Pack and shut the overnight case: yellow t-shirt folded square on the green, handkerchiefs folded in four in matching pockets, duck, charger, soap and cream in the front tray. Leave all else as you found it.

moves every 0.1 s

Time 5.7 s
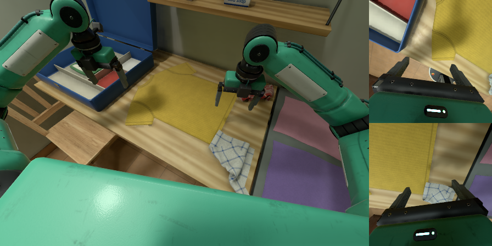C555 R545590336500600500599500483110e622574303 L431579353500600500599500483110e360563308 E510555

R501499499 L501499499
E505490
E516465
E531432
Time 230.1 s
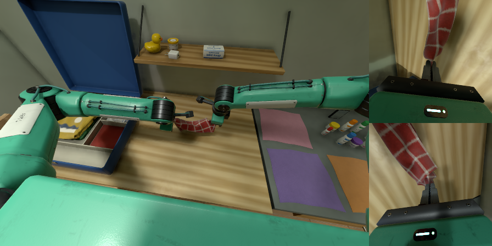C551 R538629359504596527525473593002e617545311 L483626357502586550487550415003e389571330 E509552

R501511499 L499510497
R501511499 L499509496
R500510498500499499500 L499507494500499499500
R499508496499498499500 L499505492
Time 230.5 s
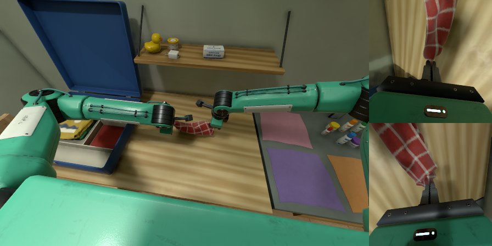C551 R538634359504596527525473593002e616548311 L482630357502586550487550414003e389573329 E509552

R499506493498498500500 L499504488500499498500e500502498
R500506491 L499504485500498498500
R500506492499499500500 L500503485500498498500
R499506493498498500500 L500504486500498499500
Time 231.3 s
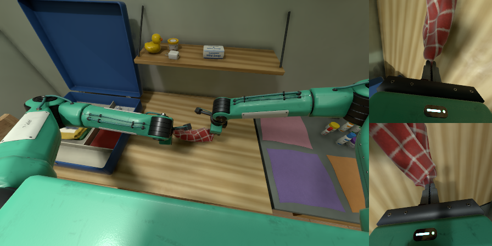C551 R537641354503597523520477595002e616552311 L482636346504588548495548413003e388578327 E509552

R499506495498499500500 L500506488499497498500
R499507495499498499500 L499507488498497498500
R498507495499498499500 L500508487497498498500
R498507495499499500500 L500508487497498498500
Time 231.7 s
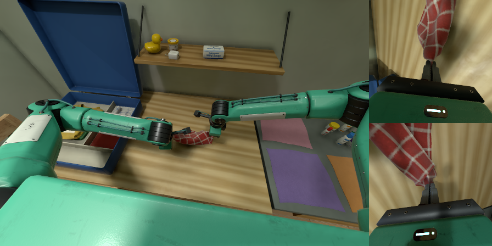C551 R536645352503598521518479596002e615553312 L482639341505589546500546411003e388581326 E509552

R498507495498499500500 L500509486497497498500
R498506495498498500500 L500508487497497497500
R499505496e496502502 L501507489497497497500
R499504497499499500500e496502502 L501506491497498498500
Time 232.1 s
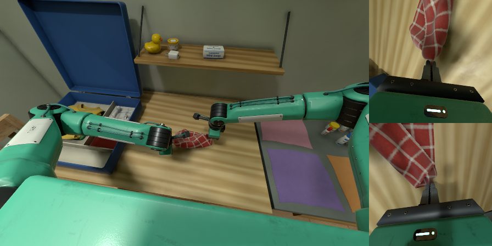C551 R535648350503598518516482597002e614555313 L482643336506591542506542409003e387585324 E509552

R499502498e499500501 L501504494498499499500
L500501497
hold
hold
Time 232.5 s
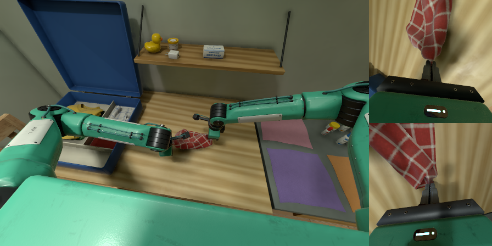C551 R535648350503598517516482597002e613554313 L482644335507591540507540409003e387585324 E509552

hold
hold
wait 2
R502496498 L502494498e503495503
R505492496 L504489496
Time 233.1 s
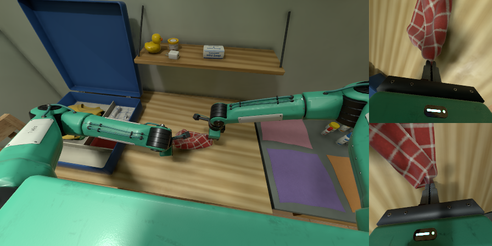C551 R536647350503598518516482597002e614555313 L483643334507591540507540409003e387585324 E509552

R506489494 L506487495
R506489493 L506487495
R506489494 L506487496
R507490494 L507488495
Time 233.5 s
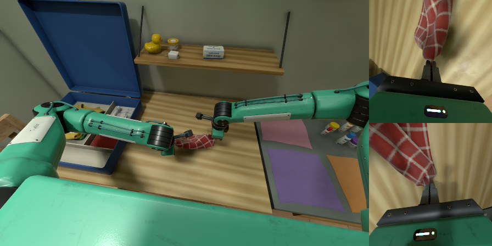C551 R538643348503598518516482597002e617552311 L485638333507591540507540409003e390584326 E509552

R507492493 L507490493
R508493492 L507492492
R509494491 L508493491
R509495491 L510494491
